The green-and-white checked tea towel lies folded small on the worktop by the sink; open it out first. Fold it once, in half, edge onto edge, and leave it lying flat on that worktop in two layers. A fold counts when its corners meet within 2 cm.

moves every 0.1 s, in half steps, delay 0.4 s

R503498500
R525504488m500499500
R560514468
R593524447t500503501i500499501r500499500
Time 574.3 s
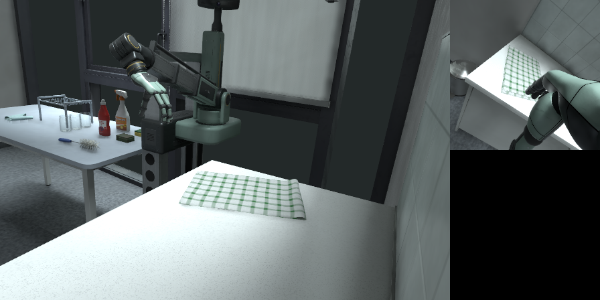C518 R447548488500600500587500451096t515488623i521606624m504606625r487607622e431506520

R614528437t500507502i500496501m500498500r500498500
R619530434500498500500t500502501i500499501
R622532434i500499500m500498500r500498500
R622532434t500498499i500501500r500499500
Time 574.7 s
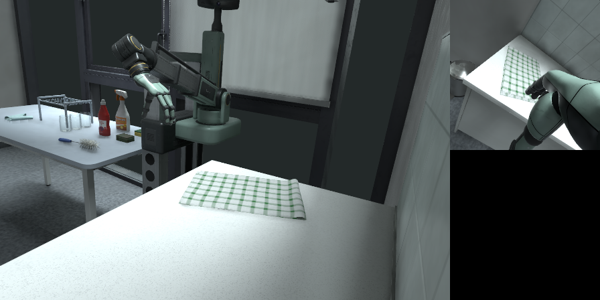C518 R453550485500600500587500451096t515489623i521605624m504606625r487606622e437507517

R624532432i500501500
R624532432499500499500i500502499
R622532431t500501500m500499500r500499500
R622530431
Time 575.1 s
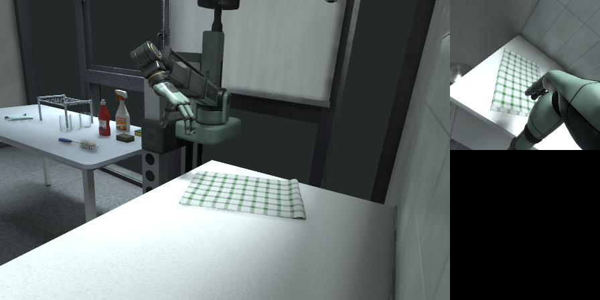C518 R471555475500600500587500451096t515491624i521601626m504603625r488604622e452511508

R622530434499498499500i500499500m500498500r500498500
R622532434m500499500r500499500
R622532434t500501501m500499500r500499500
R621532432
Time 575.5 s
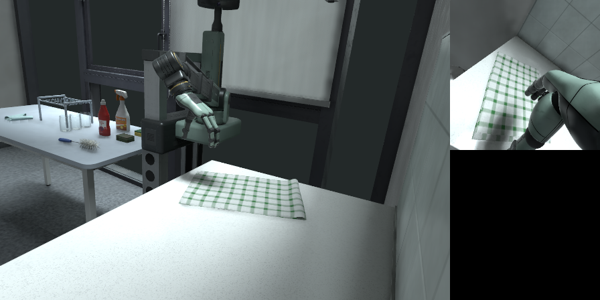C518 R490560464500600500587500451096t515492624i521603625m504603625r488603622e468515498

R621532432
R600524446
R565514465
R533506485499500499500
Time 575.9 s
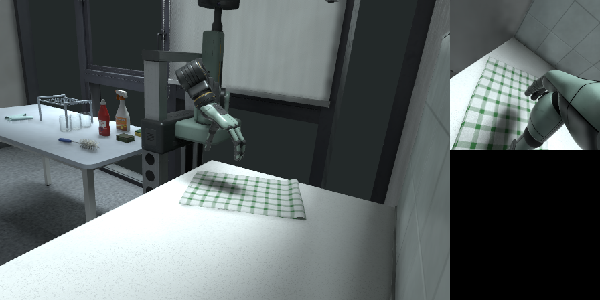C518 R508565454500600500588500452095t515492624i521601625m504601625r488602622e483520488

hold
R504500498
hold
hold
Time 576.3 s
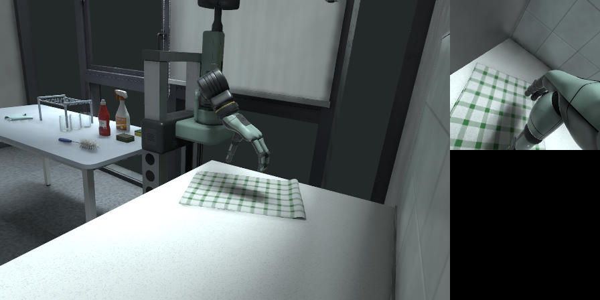C518 R521568447500600500588500452094t515493625i521601625m504601625r488602622e494522481

R499522501
R500560503
R500588503
R500594503
R500582503
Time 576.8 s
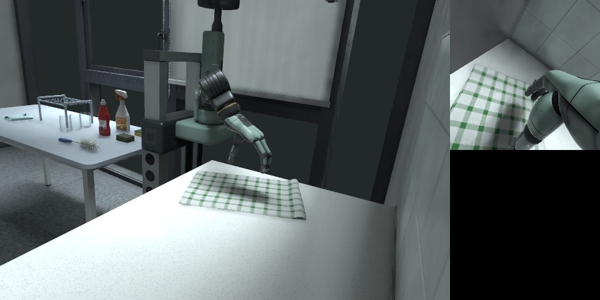C518 R521569447501600500588499452094t515493625i521601625m504601625r488602622e494523481

R500566503
R499546501
hold
hold
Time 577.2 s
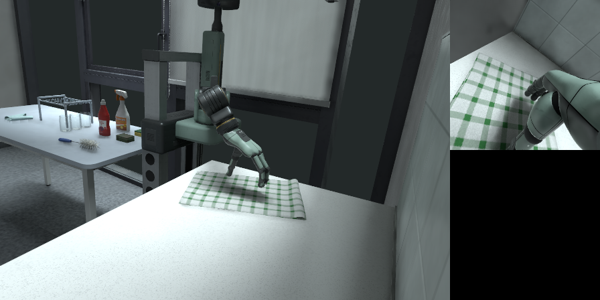C518 R521582447501600500588499452094t515493625i521601625m504601625r488602622e494535482

hold
R501502501
R501506501
R501510501
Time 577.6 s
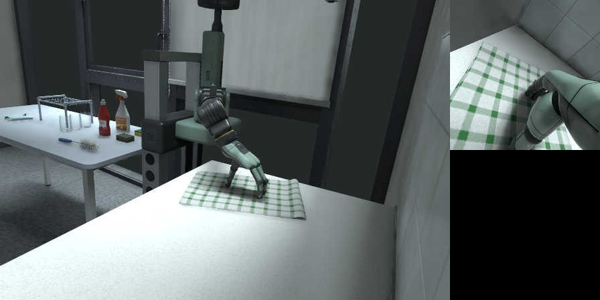C518 R521588447501600500588499452094t515493625i521601625m504601625r488602622e493540482

Rt500499499
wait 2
Rt501500500m500499501
hold
R501508499m501498501
hold
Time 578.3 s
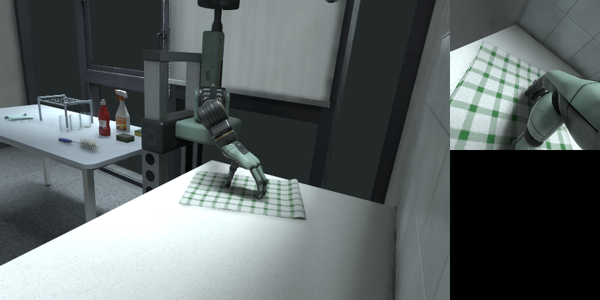C518 R521588447501600499588499452095t514492624i521601625m504602625r488602622e493540482

R503508500501506501500
R507508498501520501500t501501501
R511508497501534501500
R514508497500544500500
R515508495500550500500m498499501
R517508497500552500500t504503501
